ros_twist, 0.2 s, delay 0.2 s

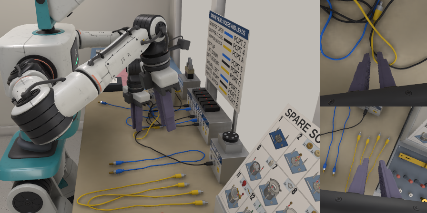R 407 -351 1099, 19 5 -98, 25 -97 0, 23. L 354 51 868, 0 0 -100, 47 -88 0, 16. Base. Camera 270 -1067 1497, 14 89 -43, 99 -15 1

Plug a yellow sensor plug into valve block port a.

right_twist: {linear: {x: 0.000, y: 0.000, z: 0.000}, angular: {x: 0.00, y: 0.00, z: 0.00}}
right_gripper: {position: 0.023}
left_twist: {linear: {x: -0.001, y: -0.001, z: -0.005}, angular: {x: 0.00, y: 0.00, z: 0.00}}
left_gripper: {position: 0.016}
cmd_vel: {linear: {x: 0.000, y: 0.000}, angular: {z: 0.00}}
